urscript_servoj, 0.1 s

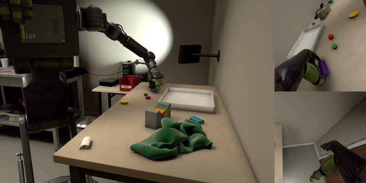R joints 88 23 -58 99 -125 107 -119, 520 -70 384, 0 0 -100, 100 0 0, 96, tips 15 -12 123, 21 106 124, 4 106 125, -13 107 122, -28 104 102. L joints 98 143 -130 68 142 -57 -105, -50 641 20, 0 0 -100, -100 8 0, 33, tips 15 -13 124, 16 -79 126, 6 -44 71, -10 -40 63, -21 -39 57. Torso joints 470. Base. Camera 1008 -81 346, -84 47 -26, 49 87 0
servoj([1.5314, 0.3967, -1.0099, 1.7322, -2.1734, 1.8721, -2.0817]) # right
rq_move(0) # right
set_thumb([0.015, -0.012, 0.123]) # right
set_index([0.021, 0.106, 0.124]) # right
set_middle([0.004, 0.106, 0.125]) # right
set_ring([-0.013, 0.107, 0.122]) # right
set_little([-0.028, 0.104, 0.102]) # right
servoj([1.7131, 2.4902, -2.2653, 1.1902, 2.4844, -0.9882, -1.8371]) # left
rq_move(166) # left
set_thumb([0.015, -0.013, 0.124]) # left
set_index([0.016, -0.079, 0.126]) # left
set_middle([0.006, -0.044, 0.071]) # left
set_ring([-0.010, -0.040, 0.063]) # left
set_little([-0.021, -0.039, 0.057]) # left
set_torso([0.470])
set_base([0.000, 0.000, 0.0000])

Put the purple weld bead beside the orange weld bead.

servoj([1.5309, 0.3979, -1.0095, 1.7328, -2.1732, 1.8717, -2.0821]) # right
servoj([1.6366, 2.5073, -2.1960, 1.2507, 2.4885, -1.0078, -1.8026]) # left
rq_move(207) # left
set_thumb([0.016, -0.029, 0.123]) # left
set_index([0.017, -0.065, 0.124]) # left
set_middle([0.006, -0.044, 0.068]) # left
set_ring([-0.010, -0.040, 0.060]) # left
set_little([-0.020, -0.039, 0.055]) # left
set_base([0.000, 0.000, -0.0003])
